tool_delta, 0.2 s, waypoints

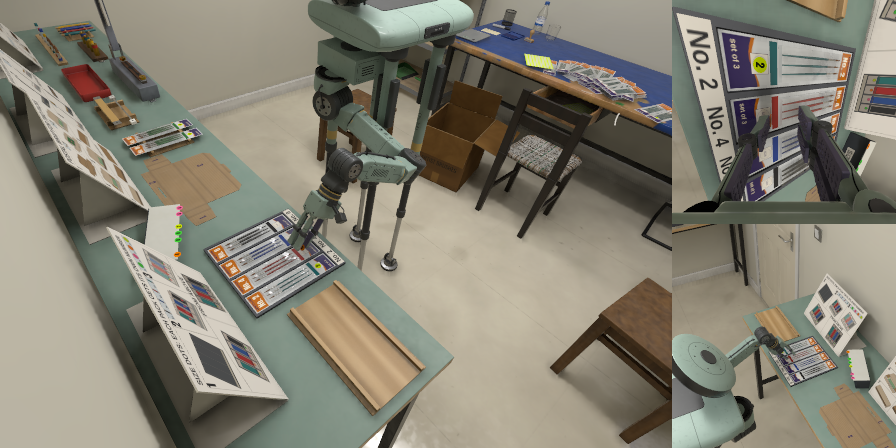R -48 800 747, -44 82 -36, -62 -57 -53, 36. Base. Camera 851, 4 70 72, 100 -6 0

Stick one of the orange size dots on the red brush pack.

R501491503500499501474 B500500500
